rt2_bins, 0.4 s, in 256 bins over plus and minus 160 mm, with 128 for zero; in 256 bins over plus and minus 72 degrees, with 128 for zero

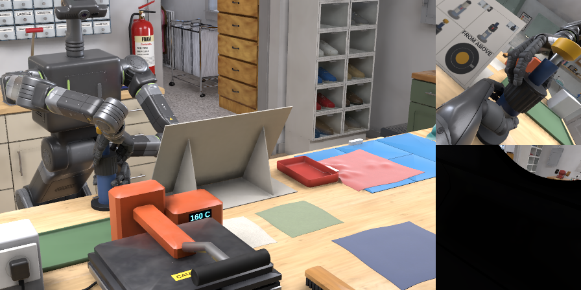R 504 -158 989, -45 -20 -87, -42 91 1, 58, tips 16 11 124, 22 83 125, 5 84 125, -12 78 121, -28 79 109. L 505 -164 910, 51 -81 -29, -85 -53 -1, 45, tips 16 -18 124, 22 -77 125, 5 -80 125, -12 -81 122, -27 -76 109. Base. Camera 1957 -902 1539, -74 59 -31, 62 78 0

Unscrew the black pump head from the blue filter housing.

0 128 128 128 127 128 123 90 131 102 133 129 143 130 128 139 129 128 132 129 128 131 128 128 128 128 128 128 128 175 128 128 128 128 128 128 128 128 128 128 128 128 128 128 128 128 128 128
